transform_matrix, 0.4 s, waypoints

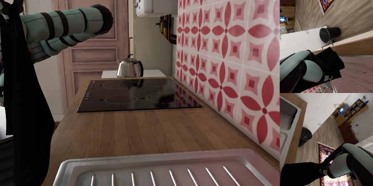R 526 -47 345, 0 0 -100, 16 -99 0, 0, tips 12 33 104, 14 44 105, 5 38 52. L 491 -5 168, 68 37 -64, -23 93 30, 0, tips 10 -35 105, 15 -41 105, 5 -38 53. Camera 955 -233 323, -60 75 -27, 78 62 0
right matrix: 0.988 0.156 0.002 0.526 0.156 -0.988 -0.001 -0.047 0.001 0.001 -1.000 0.345; gripper: 0.000; thumb: 0.012 0.033 0.104; index: 0.014 0.044 0.105; middle: 0.005 0.038 0.052
left matrix: -0.700 -0.227 0.678 0.491 0.058 0.927 0.370 -0.005 -0.712 0.298 -0.636 0.168; gripper: 0.000; thumb: 0.010 -0.035 0.105; index: 0.015 -0.041 0.105; middle: 0.005 -0.038 0.053

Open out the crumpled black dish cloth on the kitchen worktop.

right matrix: 0.930 0.368 0.000 0.523 0.368 -0.930 -0.004 -0.033 -0.001 0.003 -1.000 0.345; thumb: 0.015 0.056 0.093; index: 0.018 0.023 0.094
left matrix: -0.729 -0.149 0.669 0.486 0.121 0.933 0.339 0.038 -0.674 0.328 -0.662 0.193; thumb: 0.014 -0.050 0.098; index: 0.017 -0.026 0.098
